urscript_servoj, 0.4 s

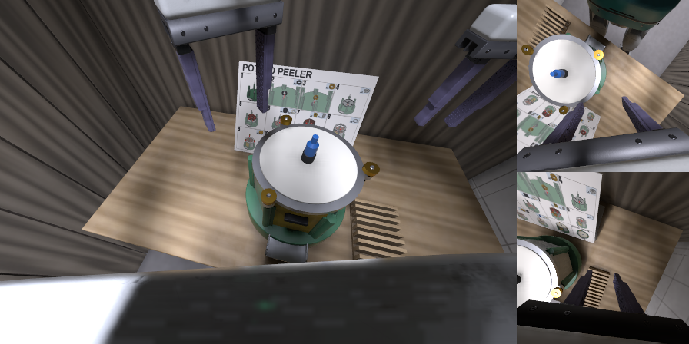R joints 106 69 -79 101 -79 114 -139, 408 -385 293, 0 0 -100, -12 -99 0, 50. L joints 117 16 -86 91 116 -100 -76, 397 21 331, 0 -1 -100, -44 90 -1, 90. Torso joints 326. Base. Head -3 56. Camera 141 -4 523, 56 -3 -83, -5 -100 0
servoj([1.8413, 1.2097, -1.3822, 1.7644, -1.3776, 1.9820, -2.4199]) # right
rq_move(155) # right
servoj([2.0367, 0.2780, -1.4986, 1.5917, 2.0272, -1.7422, -1.3180]) # left
rq_move(75) # left
set_torso([0.326])
set_base([0.000, 0.000, 0.0000])
set_head([-0.0518, 0.9772])

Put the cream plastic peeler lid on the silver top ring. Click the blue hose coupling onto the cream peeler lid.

servoj([1.8403, 1.2104, -1.3827, 1.7662, -1.3787, 1.9804, -2.4196]) # right
servoj([2.0478, 0.4780, -1.5450, 1.6750, 2.0231, -1.7683, -1.1714]) # left
set_torso([0.327])
set_head([-0.0501, 0.9764])
